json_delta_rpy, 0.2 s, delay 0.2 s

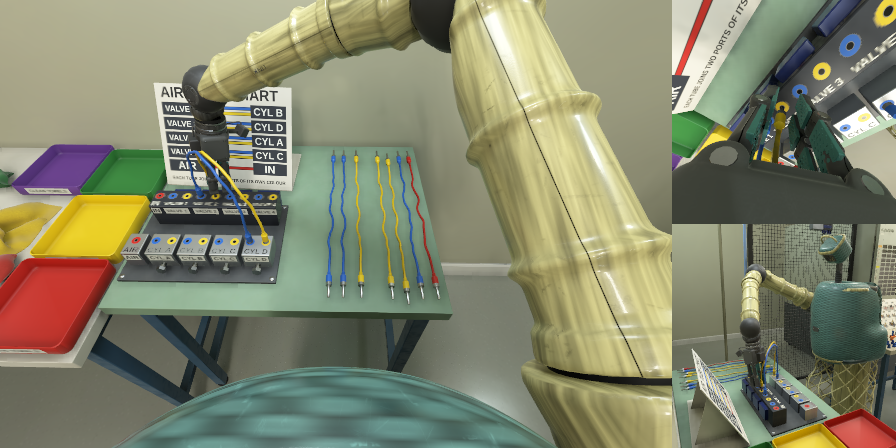R 705 305 940, -7 16 -98, -91 -42 0, 26. Camera 128 2 1454, 65 1 -76, 2 -100 0

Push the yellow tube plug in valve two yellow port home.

{"arm": {"position": {"x": 0.3, "y": 0.0, "z": -2.4}, "grip": 0.00}}
